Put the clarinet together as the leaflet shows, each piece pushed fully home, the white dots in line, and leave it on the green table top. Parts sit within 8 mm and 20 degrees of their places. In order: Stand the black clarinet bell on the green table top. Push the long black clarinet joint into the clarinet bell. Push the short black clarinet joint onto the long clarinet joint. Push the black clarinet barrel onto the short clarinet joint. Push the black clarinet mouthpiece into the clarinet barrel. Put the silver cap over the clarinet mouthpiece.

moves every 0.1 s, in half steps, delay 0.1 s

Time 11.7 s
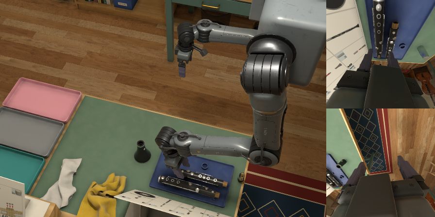C555 R516853552500600500531500595094e602791530 L513873427531594487540499592045e577789408

L522522484496484495500
hold
L500500500
hold
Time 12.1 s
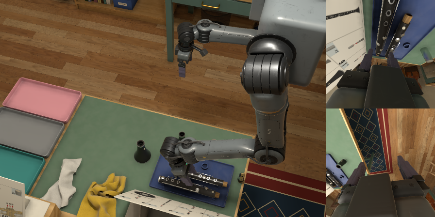C555 R516853552500600500531500595094e602791530 L517877424536593489531500595045e578789409

hold
hold
L502518499499500490500
L505538496496500482500
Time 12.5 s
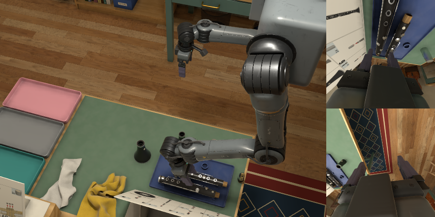C555 R516853552500600500531500595094e602791530 L518877424537592488531500595045e576789409

L503548497493498477500
L505554496492498475500
L504558499495500485500
L502558499
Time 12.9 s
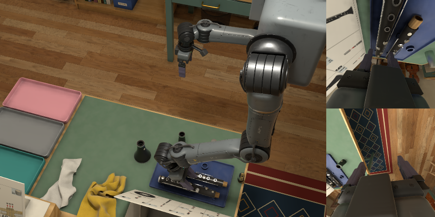C555 R516853552500600500531500595094e602791530 L519888423552584485530499595045e561791413

L502548499
L498532501500500500460
L498518501501500502460
L499508498501500502460
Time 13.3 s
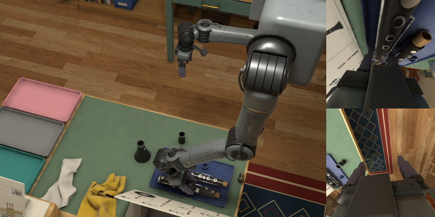C555 R516853552500600500531500595094e602791530 L519898423553583484530499595045e554791414

L501504497
L500502500500500500461
hold
hold
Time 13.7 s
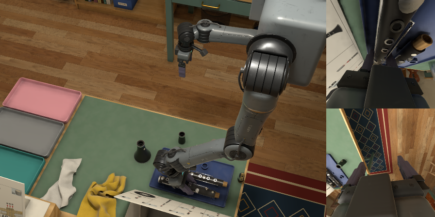C555 R516853552500600500531500595094e602791530 L519898423552584484530499595037e555791414

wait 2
L498474501502500506500
L497446503504500511500
L496432501506500517500
L494432500507500521500
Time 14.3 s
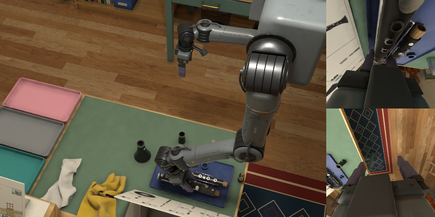C555 R516853552500600500531500595094e602791530 L518889423545588486530499595037e567791411

L496456499504500513500
L500486500501500504500
L498498501
hold
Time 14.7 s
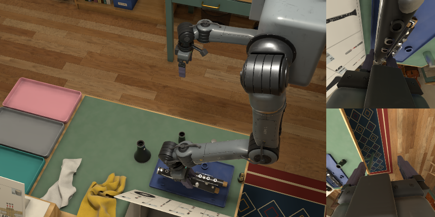C555 R516853552500600500531500595094e602791530 L518883423539591488530499595037e573790410

L496496501501500502500
L483484512504504513500
L468472523509508527500
L459466530511510532500
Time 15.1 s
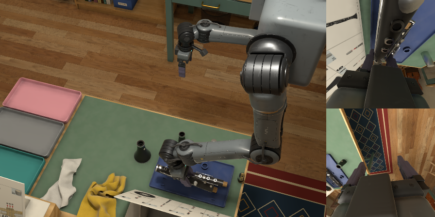C555 R516853552500600500531500595094e602791530 L514880426529595490533499594037e577789408

L457464531512510532500
L456462531512510532500
L456462531513510534500
L458462533515510533500
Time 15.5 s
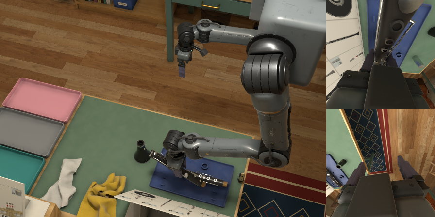C555 R516853552500600500531500595094e602791530 L504872433505600498541500591037e582788404

L459460535515510533500
L457460535517510532500
L456460533516512530500
L456458533516512530500
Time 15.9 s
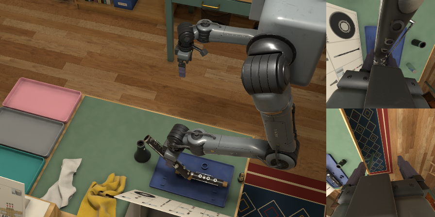C555 R516853552500600500531500595094e602791530 L495864441481598511548499588037e587786403

L456458533516510530500
L456458533518510530500
L457458535521510531500
L459460535521510531500
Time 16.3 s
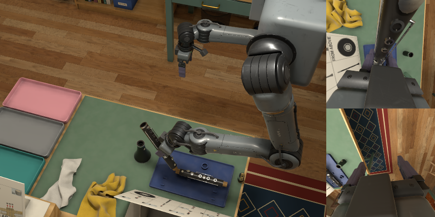C555 R516853552500600500531500595094e602791530 L485855448461588527555500583037e589785403

L461460534520510529500
L459458535520510529500
L457458535522510529500
L457460535521510527500
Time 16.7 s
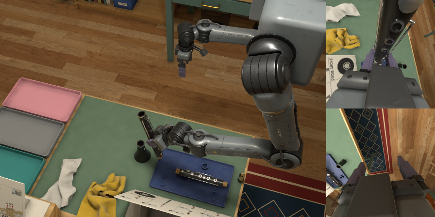C555 R516853552500600500531500595094e602791530 L476846456446572543562500579037e588785402

L456464538521510527500
L452480541518510522500e466512513
L454498538513506515500
L468516530507502508500
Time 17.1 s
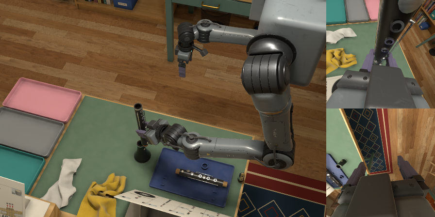C555 R516853552500600500531500595094e602791530 L466842465439556555567500574037e581788405

L486528515
L497520503
hold
hold
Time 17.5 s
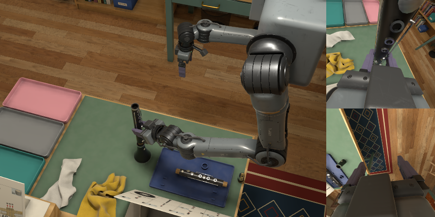C555 R516853552500600500531500595094e602791530 L464846467438555556567500574037e578789406

L500498500
L500500500
L500506500503500501500
L501512497503500503500
hold
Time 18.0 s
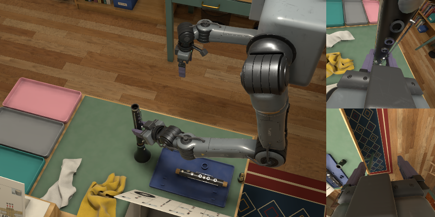C555 R516853552500600500531500595094e602791530 L464847467437554557567500574037e578789406

L501506497500500500500
hold
hold
L502496499
L502486499
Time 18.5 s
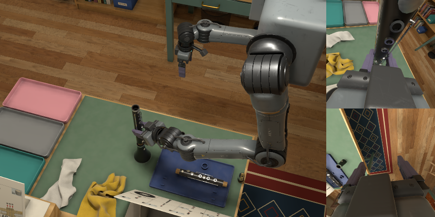C555 R516853552500600500531500595094e602791530 L464847467438553557567499574037e578789406

L502484499
L500492500
hold
hold
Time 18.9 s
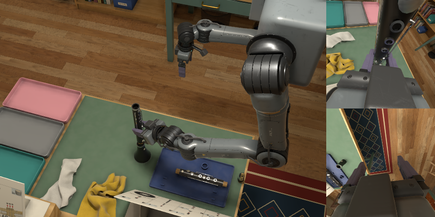C555 R516853552500600500531500595094e602791530 L464845467438554557567500574037e579789406

L498502501
L497506499
L497510499
L497510499
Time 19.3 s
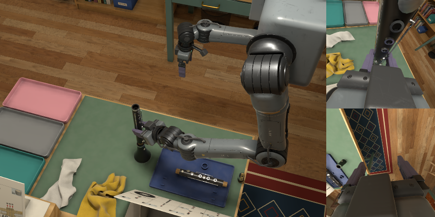C555 R516853552500600500531500595094e602791530 L464847466438554557567500574037e578789406

L500506500
hold
L500500500
hold
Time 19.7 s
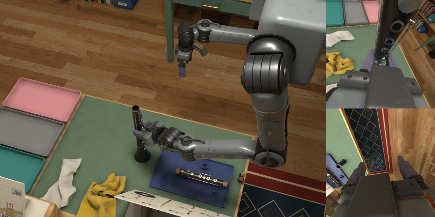C555 R516853552500600500531500595094e602791530 L464848466438554557567500574037e578789406

L500500500
L500506500
L499512503
L499514503
L499514503
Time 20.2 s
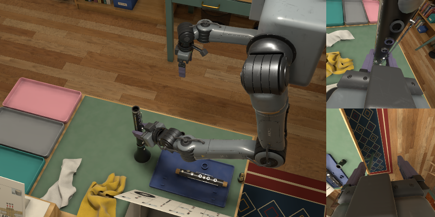C555 R516853552500600500531500595094e602791530 L464850467437554557567500574037e577789406

L500510500
L500508500
hold
hold
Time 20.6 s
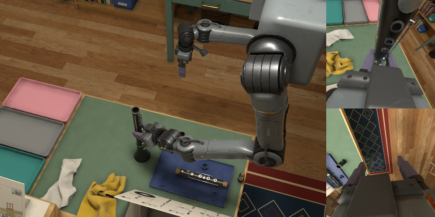C555 R516853552500600500531500595094e602791530 L464851467438554557567500574037e577789406

L502506499
hold
L502506499500500500515
L502504499500500500510
L502502499500500500515
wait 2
L499500498
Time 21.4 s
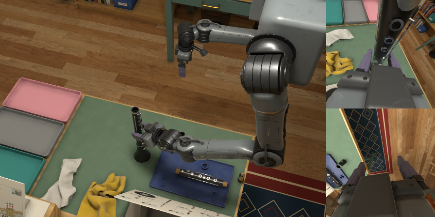C555 R516853552500600500531500595094e602791530 L464851467438554557567500574047e577789406

hold
hold
L503502497500500500508
L520518483
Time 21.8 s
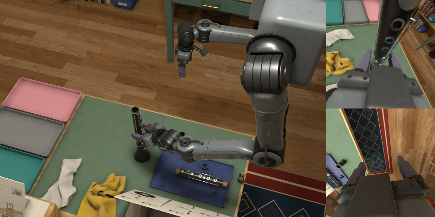C555 R516853552500600500531500595094e602791530 L464851467438554557567500574059e577789406

L538536469499500498500
L548542461494498494500
L549538463487496487494
L548532467483492480500
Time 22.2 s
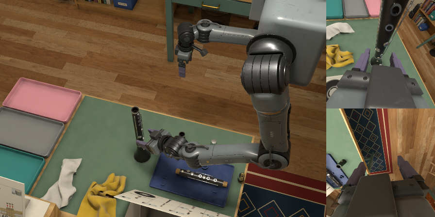C555 R516853552500600500531500595094e602791530 L472858460439558554566500575060e583787403

L548524472479490475500
L549518476479490473504
L547514476481490473500
L549514476480490471500e526492517
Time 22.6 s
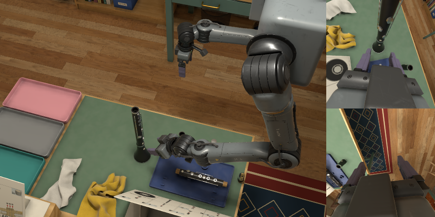C555 R516853552500600500531500595094e602791530 L483864453448575540561500579054e590785404

L553514474480490471500
L553514476480490471500
L553512476480490471500
L554510478482488470500
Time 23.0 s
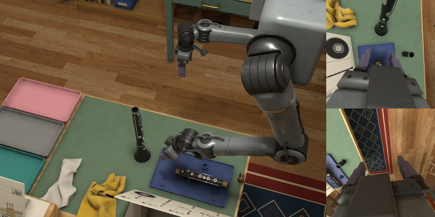C555 R516853552500600500531500595094e602791530 L494866448464590524554499584054e594784406

L555508480482490470500
L555510480482490470500
L554510478484490470500
L554510478484490470500
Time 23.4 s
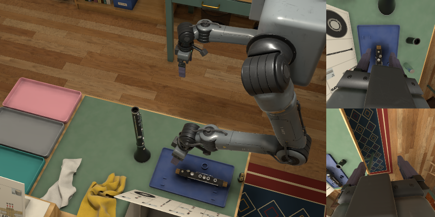C555 R516853552500600500531500595094e602791530 L507869443484598509547499588054e594783404

L555510480484490470500
L553512481486490469500
L555512482488490468500
L553514483487490466500
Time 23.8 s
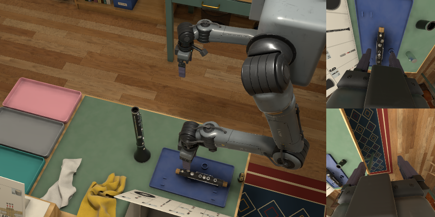C555 R516853552500600500531500595094e602791530 L519871438507600498540499592054e591784402

L549520482487490466500
L541526484488490468500
L536528488491492471500
L519518494494494483500
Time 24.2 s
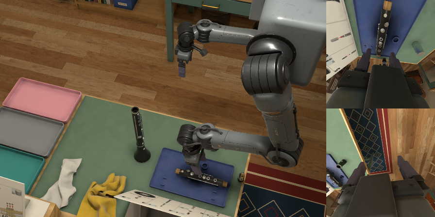C555 R516853552500600500531500595094e602791530 L530876435531595490533499594054e587787407

hold
hold
hold
L502528499
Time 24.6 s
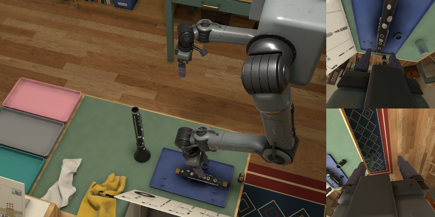C555 R516853552500600500531500595094e602791530 L531877434536593489531499595054e586787407

L504558499
L504578499
L501582497500500500500
L499568498
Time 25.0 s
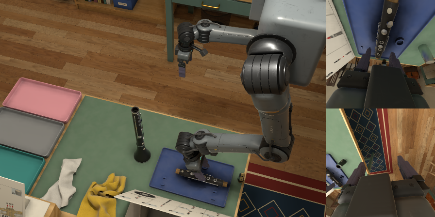C555 R516853552500600500531500595094e602791530 L532890434536593489531499595054e580789412

L500548500500500500460
L500526500501500502460
L500510500501500502460
L500502500500500500460
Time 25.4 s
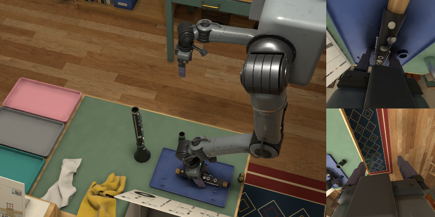C555 R516853552500600500531500595094e602791530 L532899434536593489531499595043e576790415

L498500501500500500463
hold
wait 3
L498472501502500506500
L496442501504500511500
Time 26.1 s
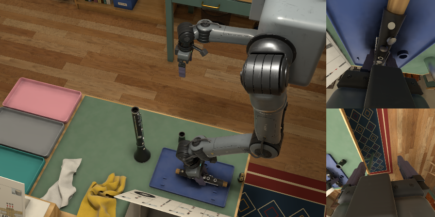C555 R516853552500600500531500595094e602791530 L532899434535593489531499595036e578789414

L499430498506500517500
L497432497507500521500
L497456499505500515500
hold
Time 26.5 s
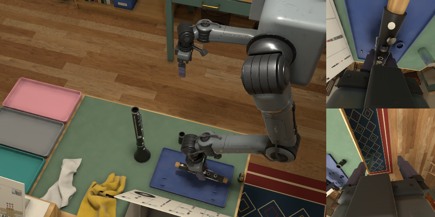C555 R516853552500600500531500595094e602791530 L531884433523597494531499595036e591785407

hold
hold
hold
hold
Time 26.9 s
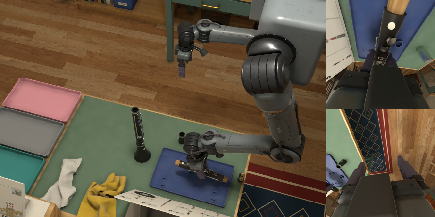C555 R516853552500600500531500595094e602791530 L531884434522597494531499595036e591785407

L500500500
hold
L500500500
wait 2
L485476507503502510500
L469448514507504521500
L456426519509504529500
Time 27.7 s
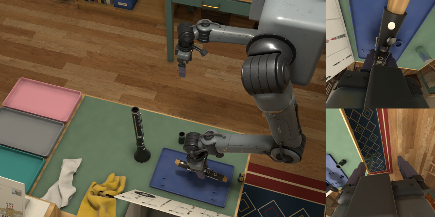C555 R516853552500600500531500595094e602791530 L529881435517598495532499595036e594784405

L449416523511504532500
L445410524511506534500
L445408524513506534500
L446408522513506534500
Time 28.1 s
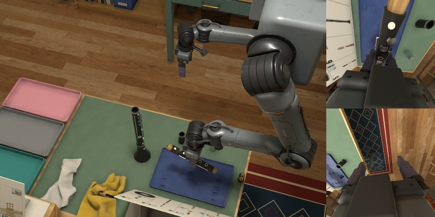C555 R516853552500600500531500595094e602791530 L517862440492600503536500593036e599780398

L448408521513506534500e522484484
L445406520513506534500e523486494
L445408524515506533500e518490496
L444406527516506535500e511494496
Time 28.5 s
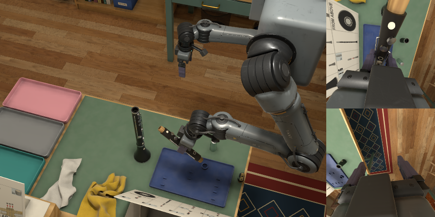C555 R516853552500600500531500595094e602791530 L505842445468594515540499592036e602777395

L444406529516506535500e509496501
L445406531515506533500
L444404529515506533500
L446402528518506534500
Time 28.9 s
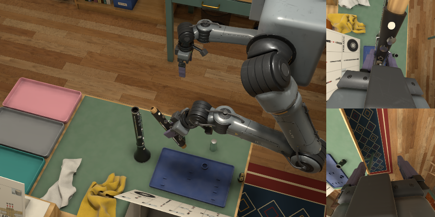C555 R516853552500600500531500595094e602791530 L493821451447580527545500590036e603777395

L448402528518506534500
L448402528517508532500
L448404528519508532500
L444406527519506532500
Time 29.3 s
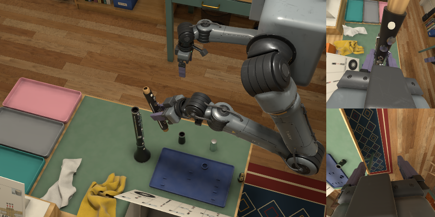C555 R516853552500600500531500595094e602791530 L481799457431561539549500587036e597780392

L440412530519506532500
L435440534514504525500
L435474532510504518500
L455504523
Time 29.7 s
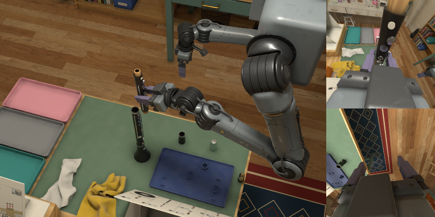C555 R516853552500600500531500595094e602791530 L468784465422540548553500585036e585785394

L479524507503500503500
L496522501
hold
hold
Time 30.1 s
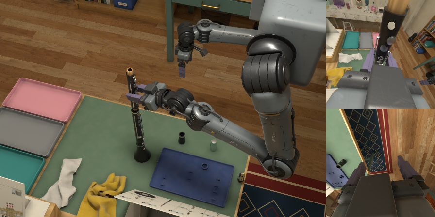C555 R516853552500600500531500595094e602791530 L463787467421537550553499585036e584786395

hold
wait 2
L498498501
hold
hold
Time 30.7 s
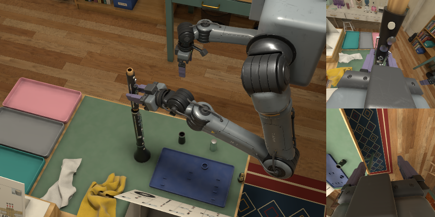C555 R516853552500600500531500595094e602791530 L463787467421537549553499585036e583786395

hold
L500504500
L499508503499500503500
L501512502
L500514500
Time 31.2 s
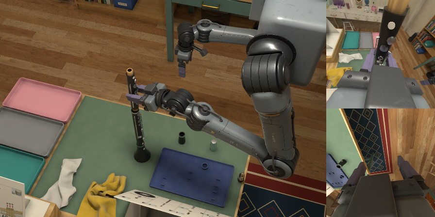C555 R516853552500600500531500595094e602791530 L463788467421537549553501585036e584786396

hold
hold
L502500499
hold
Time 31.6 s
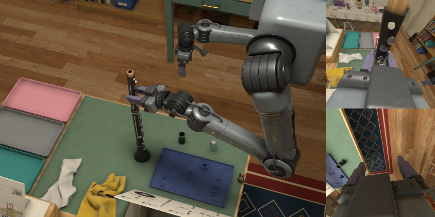C555 R516853552500600500531500595094e602791530 L463790467421536549553500585036e584785396

L500502500e502500508
L498508501
L500516500
L499522498499500498500
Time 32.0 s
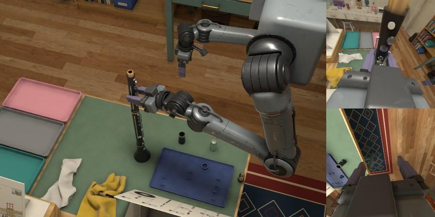C555 R516853552500600500531500595094e602791530 L463791467421536549553501585036e585785396

L500520500
L500522500
L502522499
L502522499
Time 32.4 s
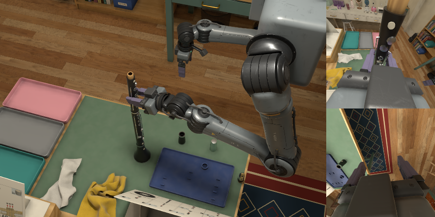C555 R516853552500600500531500595094e602791530 L462793467421535550553500585036e585785396

hold
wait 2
L502508499499500498514
L502502499499500498517
hold
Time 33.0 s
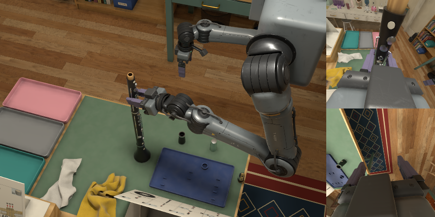C555 R516853552500600500531500595094e602791530 L463793467421536550553500585036e585785396

hold
L500500500
hold
hold
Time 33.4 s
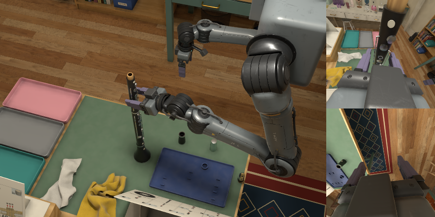C555 R516853552500600500531500595094e602791530 L463794467421537549553500585053e585785396

L506500498500500500508
L529500484
L551504471497502499491
L561522476493510492500
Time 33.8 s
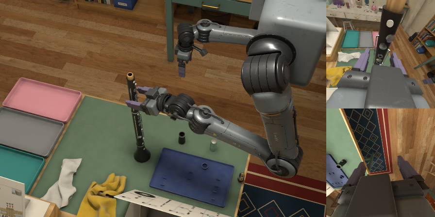C555 R516853552500600500531500595094e602791530 L467794465421537549553500585061e591782392

L558538491491518484500
L548554505487522481500
L540564514483526480500
L537568522483528480500
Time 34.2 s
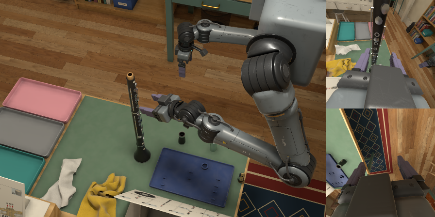C555 R516853552500600500531500595094e602791530 L479803463433550556564500577052e589779381

L533566523481526481500
L533566523479526480500
L533566523479526482500
L532566519480526483500
